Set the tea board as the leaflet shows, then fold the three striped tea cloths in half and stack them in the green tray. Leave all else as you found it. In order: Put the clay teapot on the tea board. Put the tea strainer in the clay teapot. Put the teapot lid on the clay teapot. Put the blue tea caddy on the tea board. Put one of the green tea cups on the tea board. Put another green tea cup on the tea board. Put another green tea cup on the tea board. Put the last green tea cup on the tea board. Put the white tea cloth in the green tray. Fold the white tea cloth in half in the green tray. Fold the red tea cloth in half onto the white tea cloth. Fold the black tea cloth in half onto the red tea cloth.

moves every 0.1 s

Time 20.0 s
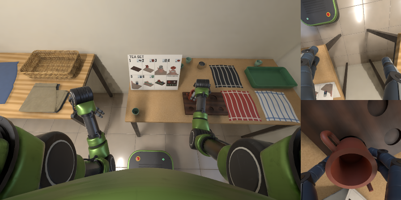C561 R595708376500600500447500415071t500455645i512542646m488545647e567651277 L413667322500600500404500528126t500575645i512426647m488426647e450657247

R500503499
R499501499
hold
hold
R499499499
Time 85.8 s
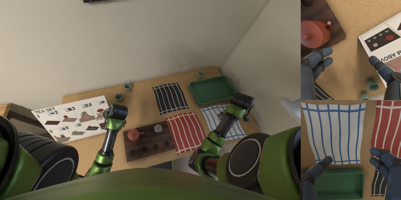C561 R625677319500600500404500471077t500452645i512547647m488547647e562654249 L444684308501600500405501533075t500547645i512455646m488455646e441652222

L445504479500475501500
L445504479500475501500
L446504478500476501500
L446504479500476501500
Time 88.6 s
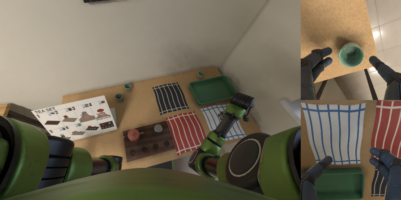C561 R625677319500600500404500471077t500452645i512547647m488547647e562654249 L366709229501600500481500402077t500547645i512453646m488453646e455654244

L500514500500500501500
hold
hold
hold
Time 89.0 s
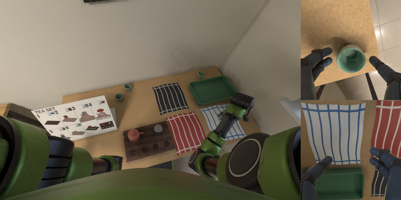C561 R625677319500600500404500471077t500452645i512547647m488547647e562654249 L366713229500600500481500402077t500547645i512453646m488453646e455654244

L500500499
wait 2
Lt500495500i500504500m500505500
Li500505500
Lt500495500i500505500m500505500
Lt500495500i500505500m500505500
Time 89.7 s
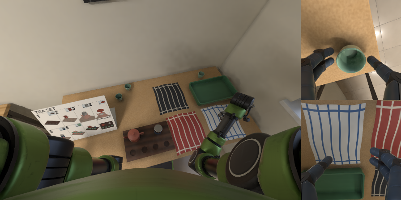C561 R625677319500600500404500471077t500452645i512547647m488547647e562654249 L366713229500600500481500402067t500543645i512458646m488458646e456654244

Lt500495500i500505500m500505500
Lt500495500i500505500m500505500
Lt500495500i500505500m500505500
Lt500495500i500505500m500505500
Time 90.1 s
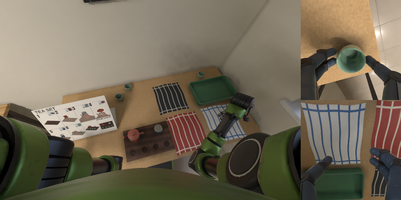C561 R625677319500600500404500471077t500452645i512547647m488547647e562654249 L366713229500600500481500402056t500537645i512464647m488464646e455654244

Lt500495500i500505500m500505500
Lt500495500i500505500m500505500
Lt500495500i500505500m500505500
Lt500501500i500505500m500500501
Lt500498500i500501500m500501500
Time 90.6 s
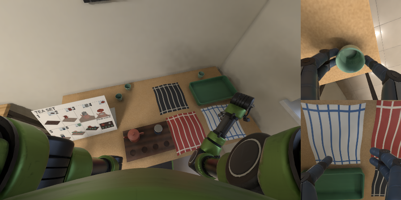C561 R625677319500600500404500471077t500452645i512547647m488547647e562654249 L366713229500600500481500402048t500533646i512468647m488467647e455654244

Lt500494499i500503499m500504499
Lt500490498i500505499m500507498
Li500506499
Lt500491498i500507499m500507499
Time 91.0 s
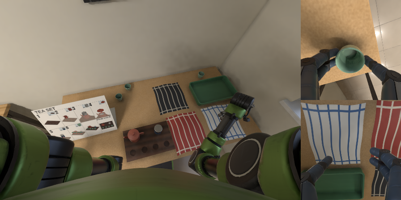C561 R625677319500600500404500471077t500452645i512547647m488547647e562654249 L366713229500600500481500402046t500532645i512468647m488468646e456654244

hold
hold
L500493499m500508499
L500484499
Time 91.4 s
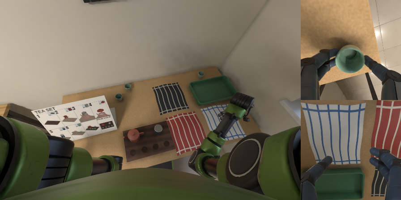C561 R625677319500600500404500471077t500452645i512547647m488547647e562654249 L366712229500600500481500402046t500531645i512468647m488468647e456654244

L500471500
L500462503500501500500
L501458513500505500500
L503461525500509500500
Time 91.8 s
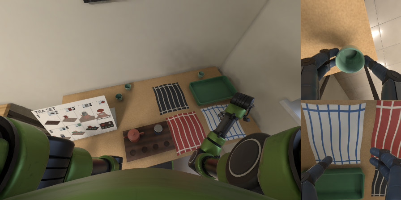C561 R625677319500600500404500471077t500452645i512547647m488547647e562654249 L366700231499600500478500402046t500531645i512469647m488468647e456654244

L505470540500515500500
L506481551500519499500
L507488558501522499500
L509492560501524499500
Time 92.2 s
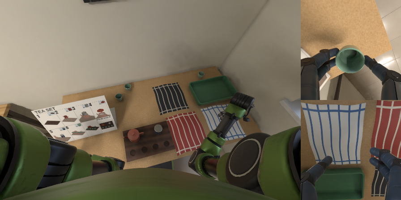C561 R625677319500600500404500471077t500452645i512547647m488547647e562654249 L368694247500600499459499409046t500531645i512469647m488468647e457654242

L514492559501524500500
L519492556501524500500
L528492551501524500500
L534492547501525500500
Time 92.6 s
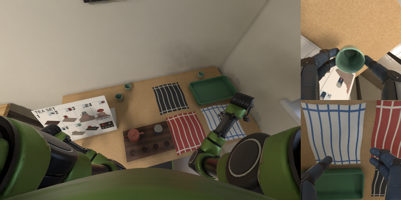C561 R625677319500600500404500471077t500452645i512547647m488547647e562654249 L374691265500600499436499423046t500531645i512469647m488468647e458653238

L541492543501525499500
L543492542501525499500
L545491540501525499500
L545492540501524500500
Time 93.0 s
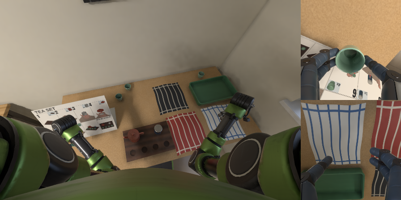C561 R625677319500600500404500471077t500452645i512547647m488547647e561654249 L388688279500600499417499444046t500531645i512469647m488468647e461652230

L546492539501524499500
L547492537501524499500
L548492533501525499500
L549492529501525499500
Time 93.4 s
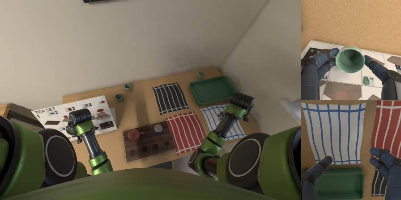C561 R625677319500600500404500471077t500452645i512547647m488547647e562654249 L403686291499600499405499468046t500531645i512469647m488468647e457651223

L549492525501525499500
L550492522501524499500
L551492520500524499500
L552493519500524499500
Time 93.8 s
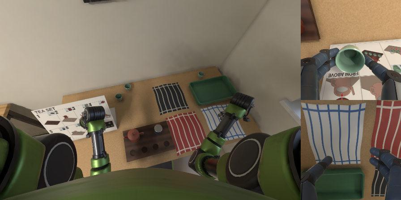C561 R625677319500600500404500471077t500452645i512547647m488547647e561654249 L419683299499600500400499495046t500531645i512469647m488468647e451651218

L552493519500525499500
L551493519500525499500
L551493516500525499500
L550493512500525499500
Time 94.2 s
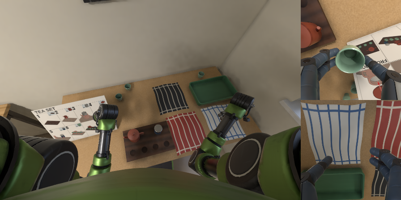C561 R625677319500600500404500471077t500452645i512547647m488547647e562654249 L436681305499600499403499522046t500531645i512469647m488468647e444651220

L549495503501524499500
L548496494501524499500
L548497482500524499500
L547498473500525499500
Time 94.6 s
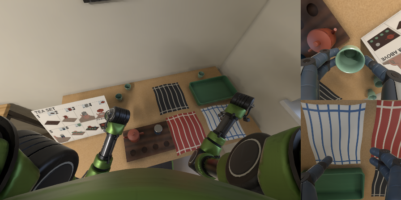C561 R625677319500600500404500471077t500452645i512547647m488547647e561654249 L451679303499600500412499547046t500531645i512469647m488468647e437651220

L546500467500525499500
L544501465500525499500
L541502463500524499500
L537505461499524499500
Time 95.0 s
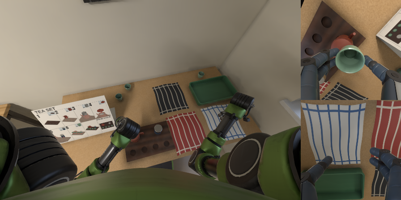C561 R625677319500600500404500471077t500452645i512547647m488547647e561654249 L466680293499600501428499570046t500531645i512469647m488468647e424648219

L529511455499522498500
L520518449499519499500
R500499499 L510525445499517499500
L503530446499515499500
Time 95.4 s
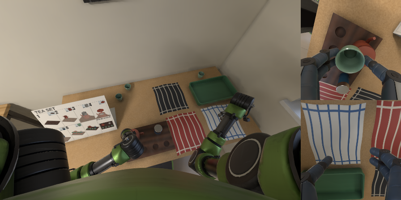C561 R625677319500600500404500471077t500452645i512547647m488547647e561654249 L473685277499600501445499583046t500531645i512469647m488468647e408644224

L498537454499511499500
L496541465
L496542479
L497538489
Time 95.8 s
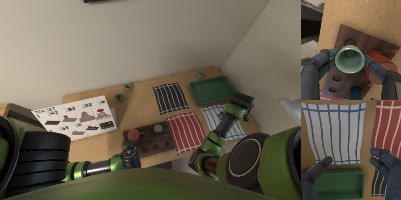C561 R626677319500600500404500471077t500452645i512547647m488547647e562654249 L472698266500600500451500587046t500531645i512469647m488468647e396640235

L498530495500499500500
L498522497
L499513498500499500500
hold
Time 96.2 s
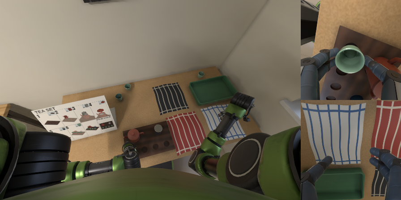C561 R625677319500600500404500471077t500452645i512547647m488547647e562654250 L471705266499600500451500587046t500531645i512469647m488468647e396640236

L500502500
hold
hold
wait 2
L500501499
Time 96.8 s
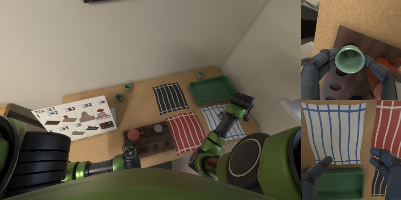C561 R625677319500600500404500471077t500452645i512547647m488547647e562654249 L471706266500600500450500587046t500531645i512469647m488468647e396640236

L500503499
L500505500
L500507500
L500508500
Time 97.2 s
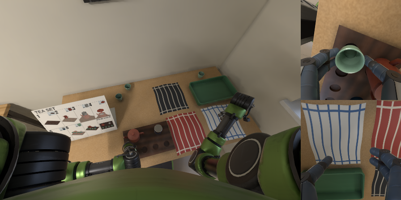C561 R625677319500600500404500471077t500452645i512547647m488547647e562654249 L471707266500600500450500587046t500531645i512469647m488468647e396640235

L500508499
L500507499
L500506499
L499505499
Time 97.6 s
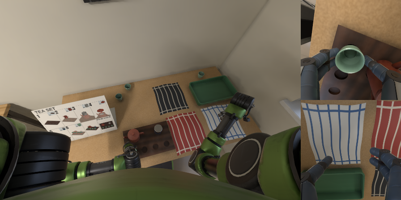C561 R625677319500600500404500471077t500452645i512547647m488547647e562654249 L471710266500600500450500587046t500531645i512469647m488468647e397640236

L500504499
hold
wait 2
Lt500496499i500504499m500504499
Lt500499500i500500501m500500501
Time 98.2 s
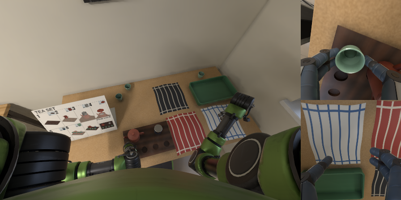C561 R626677319500600500404500471077t500452645i512547647m488547647e562654249 L471711266500600500450500587047t500532645i512469646m488468647e397640236

Lt500501500i500498500m500498500
Lt500502500i500497500m500497500
Lt500504500i500496500m500496500
Lt500508500i500492500m500492500
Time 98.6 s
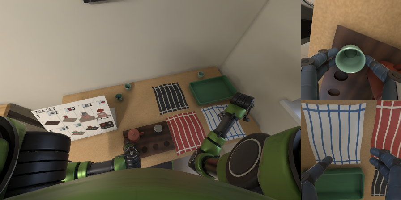C561 R626677319500600500404500471077t500452645i512547647m488547647e562654249 L472711266500600500450500587054t500535645i512465647m488465647e397640236

Lt500509500i500492500
hold
hold
hold
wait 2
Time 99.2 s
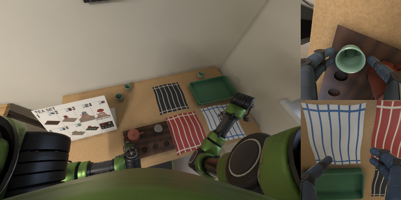C561 R625677319500600500404500471077t500452645i512547647m488547647e562654249 L472711266500600500450500587068t500543645i512458647m488459647e397640236

L499492500
L500484500i500499500m500499500
L500470500500501500500
L501459501500502500500m500498500
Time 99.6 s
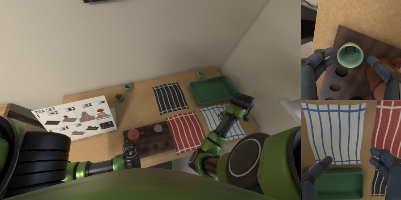C561 R625677319500600500404500471077t500452645i512547647m488547647e562654249 L472705266500600500451500587068t500543645i512458647m488458647e396640235

L503450510500501500500i500499500
L506449522500498500500
L510456537500494500500
L511466549500490500500
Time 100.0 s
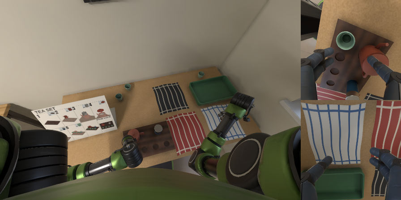C561 R626677319500600500404500471077t500452645i512547647m488547647e562654249 L474690274500600499449501586069t500543645i512457647m488457647e401641229

L509476559501487500500
L505483564501485500500
L499491566501482501500
L495497566501480501500
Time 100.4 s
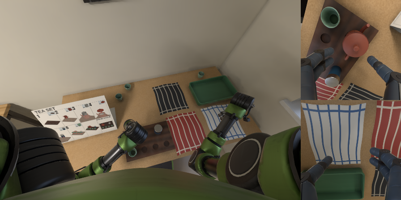C561 R625677319500600500404500471077t500452645i512547647m488547647e561654250 L475684294500600499435501576069t500543645i512457647m488457647e422649224

L491501566501477501500
L490503566501476500500
L489504566501476500500
L489505566501476500500
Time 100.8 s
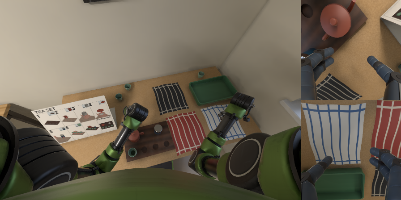C561 R625677319500600500404500471077t500452645i512547647m488547647e561654249 L472685315501600499417501556069t500543645i512457647m488457647e439654235

L488505565501476501500
L487505565501476501500t500501501i500499500
L482505563501477501500
L477506561501477500500t500502500m500499500
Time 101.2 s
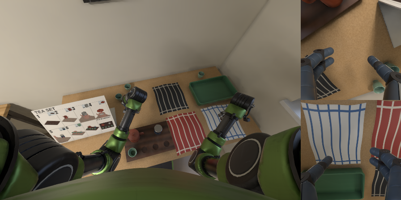C561 R625677319500600500404500471077t500452645i512547647m488547647e561654249 L467687336500600499405500532070t500544646i512457647m488457647e450654252

L469507557501477500500t500501500i500499500
L464507554501477500500t500501500i500498500m500498500
L459507552501478501500t500501500
L458508551501478501500t500501500
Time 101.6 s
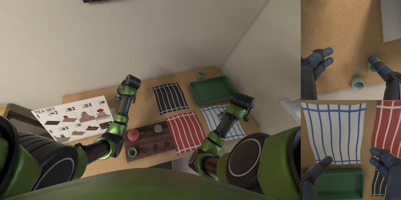C561 R620677318500600500404500471077t500452645i512547647m488547647e556654248 L450690353500600499400500507073t500546646i512455647m488455647e447651268

L457508550501478501500t500501500i500499500
L457509549501478500500t500502500i500499500m500499500
L457512544500478500500t500501500
L458517537500479500500i500499500
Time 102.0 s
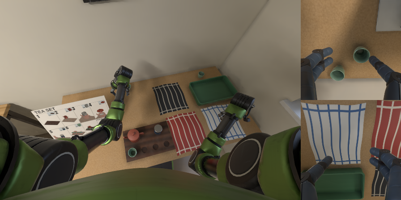C561 R620677318500600500404500471077t500452645i512547647m488547647e556654248 L437694369500600499402500483075t500547646i512455647m488455647e445645285

L464528523501483500500
L473538509501488500500
L484542500
L492539497
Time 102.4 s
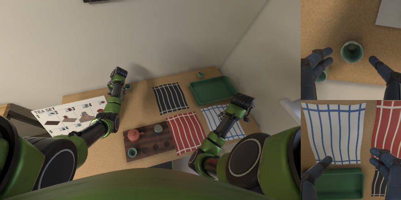C561 R620677318500600500404500471077t500452645i512547647m488547647e556654248 L428705373500600499405500470075t500547646i512454647m488455647e442641292

L497531498
L499523499
L500513500
hold
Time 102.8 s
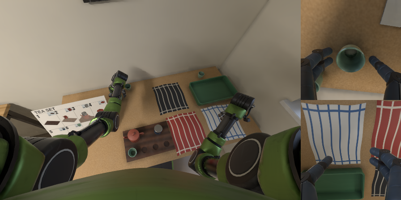C561 R620677318500600500404500471077t500452645i512547647m488547647e556654248 L428713373500600500405500470075t500547646i512454647m488455647e442640293

L500501499
hold
hold
Lt500496500i500505500m500505500
hold
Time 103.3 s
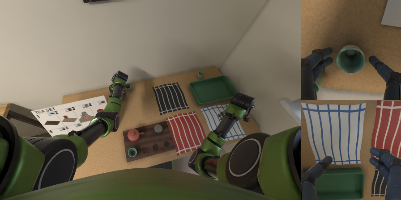C561 R620677318500600500404500471077t500452645i512547647m488547647e556654248 L428713373500600500405500470074t500546646i512455647m488455647e442640293

Lt500495500i500505500
Lt500495500i500505500m500505500
Lt500495500i500505500m500505500
Lt500495500i500505500m500505500
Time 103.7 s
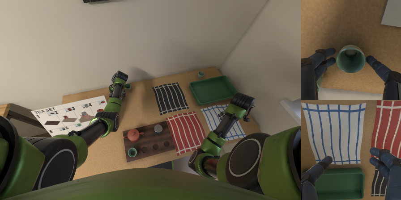C561 R620677318500600500404500471077t500452645i512547647m488547647e556654248 L428713373500600500405500470062t500540646i512461647m488462647e442640293

Lt500495500i500505500m500505500
Lt500495500i500505500m500505500
Lt500495500i500505500m500505500
Lt500495500i500505500m500506500
